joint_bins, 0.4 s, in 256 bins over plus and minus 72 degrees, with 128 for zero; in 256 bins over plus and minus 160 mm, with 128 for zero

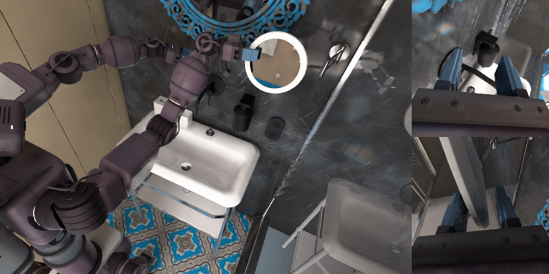R joints 82 12 29 67 -93 -73 31, 704 -458 1512, 13 -99 5, 99 13 -7, 42. L joints 107 17 -99 32 10 31 -73, 824 -149 1350, 43 -88 -21, -90 -44 0, 50. Torso joints 291. Camera -47 -605 1866, 64 25 -72, 43 -90 7

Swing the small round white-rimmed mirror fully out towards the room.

128 129 128 127 128 128 129 6 128 128 128 128 128 128 128 136 128
